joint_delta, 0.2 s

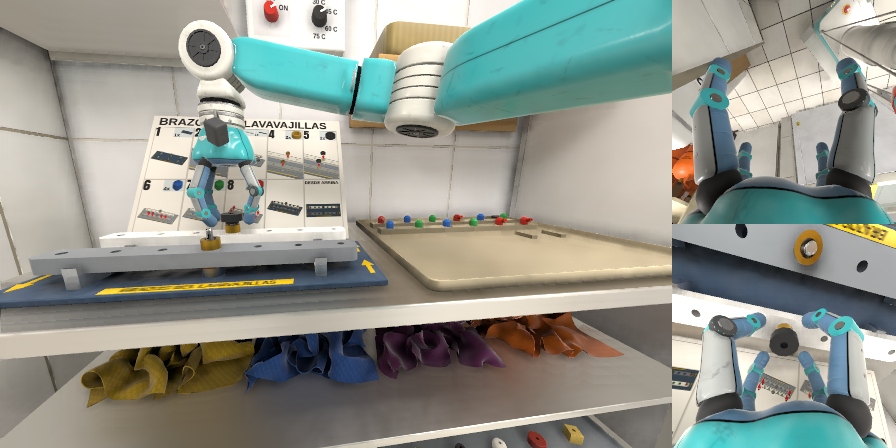R joints 90 35 -63 74 91 -100 27, 532 -113 71, -2 0 -100, 86 52 -2, 55, tips 0 -34 123, 34 0 123, 0 34 123, -35 0 123. L joints 80 100 -51 136 -63 94 -32, 296 340 127, 0 0 -100, 0 -100 0, 126, tips 0 73 123, 73 0 123, 0 -73 123, -73 0 123. Torso joints 363. Base. Head -34 12. Camera 155 -52 128, 81 -55 -20, -56 -83 0

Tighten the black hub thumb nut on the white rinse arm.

R497498507500493496240499t500500500i500500500m500500500r500500500 B500500500
